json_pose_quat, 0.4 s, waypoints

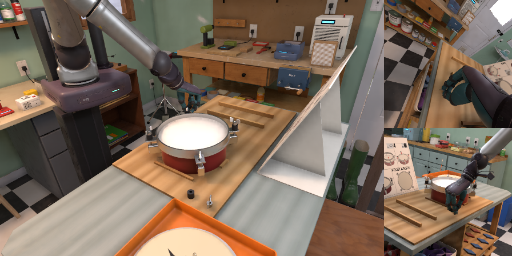R 386 260 46, 0 0 -100, 11 99 0, 0, tips 15 38 124, 23 51 125, 6 53 125, -10 40 59, -21 40 53. Base. Camera 1039 -318 469, -64 58 -50, 69 72 -5
{"arm": {"position": [0.386, 0.260, 0.046], "rotation": [0.001, 0.053, 0.999, 0.000], "gripper": 0.000, "thumb": [0.015, 0.038, 0.124], "index": [0.023, 0.051, 0.125], "middle": [0.006, 0.053, 0.125], "ring": [-0.010, 0.040, 0.059], "little": [-0.021, 0.040, 0.053]}, "base": [0.000, 0.000, 0.000]}

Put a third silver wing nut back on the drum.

{"arm": {"position": [0.394, 0.252, 0.136], "thumb": [0.017, 0.048, 0.121], "index": [0.022, 0.045, 0.123], "middle": [0.005, 0.049, 0.123], "ring": [-0.011, 0.042, 0.056], "little": [-0.021, 0.041, 0.052]}}
